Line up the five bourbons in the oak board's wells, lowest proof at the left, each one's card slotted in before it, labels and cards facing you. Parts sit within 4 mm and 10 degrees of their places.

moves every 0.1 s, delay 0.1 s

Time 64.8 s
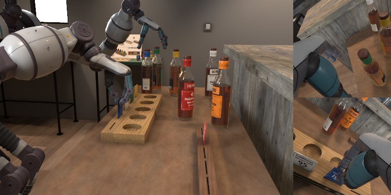C515 R476560478507600497598492479000t522548653i531565655m506567653e370531400 L507524633500600500400500501119t521514652i530370654m506370654e419550686

R500505500
R500504501e499497499
R500504500
R500503500
R500504500
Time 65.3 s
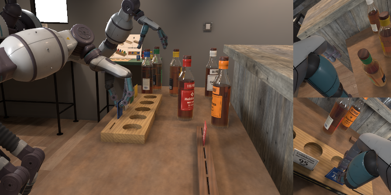C515 R476563478507600497598492479000t522548653i530565655m506566653e370531400 L507524633500600500400500501119t521514652i530370654m506370654e419549686

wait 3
R500500500t501507498i499495498m500498499
Rt500501500i500499500m500499500
Rt500499500i500501500m500501500
hold
Rt500499500i500501500m500501500
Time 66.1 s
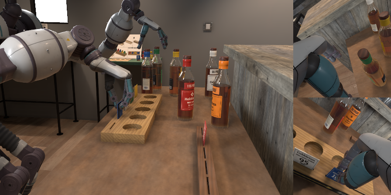C515 R476563478507600497598492479000t522546654i530566655m506567654e369531400 L507524633500600500400500501119t521514652i530370654m506370654e419550686

Ri500501500m500502500
Rt500495500i500506500m500505500
Rt500491499i500512500m500509500
Rt500489500i500514500m500512501
Rt500490500i500512500m500511501
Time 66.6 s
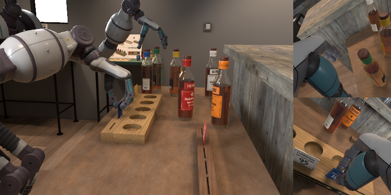C515 R476563478507600497598492479010t522542653i530571655m506572654e369531400 L507524633500600500400500501119t521514652i530370654m506370654e419550686

Rt500494500
hold
hold
hold
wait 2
R500498500
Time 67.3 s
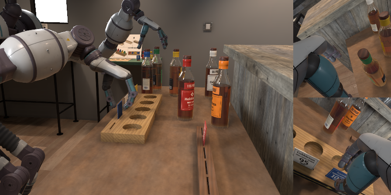C515 R476563478507600497598492479030t522533653i530583655m506583655e369531400 L507524633500600500400500501119t521514652i530370654m506370654e419550686

R500495500
R500491500
R500488501
R500483501
R500480500
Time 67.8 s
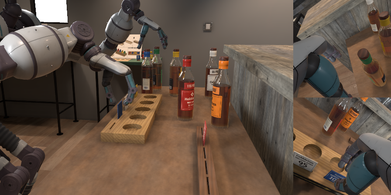C515 R476559478507600497598492479030t522532653i530583655m506583655e370530400 L507524633500600500400500501119t521514652i530370654m506370654e419550686

R502477498
R506477494
R515483487500499501500
R525491479500498501500
R531498474501498501500
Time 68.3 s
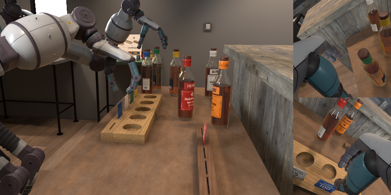C515 R482548473506600497598493481030t522532653i530583655m506583655e374528401 L507524633500600500400500501119t521514652i530370654m506370654e419550686

R534500472501498501500
R537500470501498501500e509500504
R539500468500498501500
R540501467500498500500
R539502468500498500500
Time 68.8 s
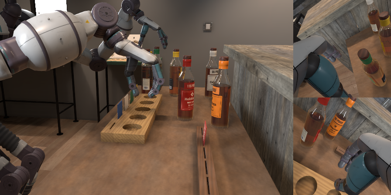C515 R499548458503600499599497484030t522532653i530583655m506583655e378529402 L507524633500600500400500501119t521514652i530370654m506370654e419549686

R540501468500498500500
R540502469500498500500
R540502468500498500500e522500512
R540501468500498500500
R539500469500498500500
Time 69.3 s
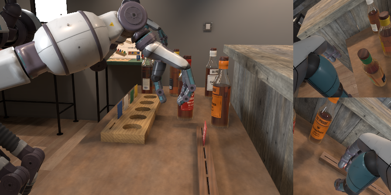C515 R520549441501600500599499488030t522532653i530583655m506583655e389531408 L507524633500600500400500501119t521514652i530370654m506370654e419549686

R537502471
R534505475499499500500
R530510481499499500500t500501501
R523517489
R516522495t500502500i500498499m500499499
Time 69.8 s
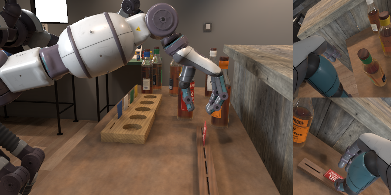C515 R538552428499600501600501491030t522533653i530583655m506583655e403530417 L507524633500600500400500501119t521514652i530370654m506370654e419549686

R508524498m500499500
R503522499t500502500i500498500m500498500e497506499
R500517499t500504499i500498500m500499500
R499514499t500501500i499500500m500499500
R499510501i500499500m500499500
